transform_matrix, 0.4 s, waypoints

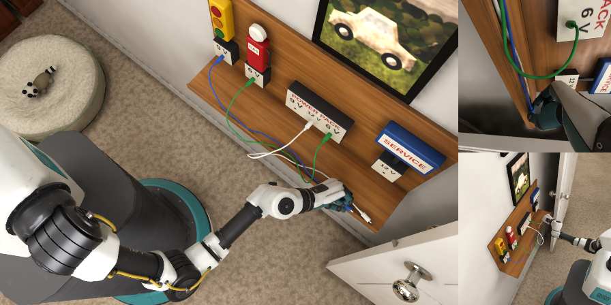R 515 -518 16, 17 -72 -67, 98 4 21, 0, tips 15 36 125, 16 59 126, 6 44 70, -10 41 62, -21 40 56. Base. Camera 201 -484 1105, 18 27 -95, 69 -72 -7
matrix: 0.124 0.977 0.173 0.515 0.695 0.039 -0.718 -0.518 -0.708 0.210 -0.674 0.016; gripper: 0.000; thumb: 0.015 0.036 0.125; index: 0.016 0.059 0.126; middle: 0.006 0.044 0.070; ring: -0.010 0.041 0.062; little: -0.021 0.040 0.056
base: 0.000 0.000 0.000

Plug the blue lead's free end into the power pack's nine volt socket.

matrix: 0.059 0.975 0.213 0.511 0.689 0.115 -0.715 -0.512 -0.722 0.189 -0.665 0.050; thumb: 0.016 0.044 0.123; index: 0.017 0.052 0.124; middle: 0.007 0.044 0.066; ring: -0.010 0.042 0.059; little: -0.021 0.040 0.054
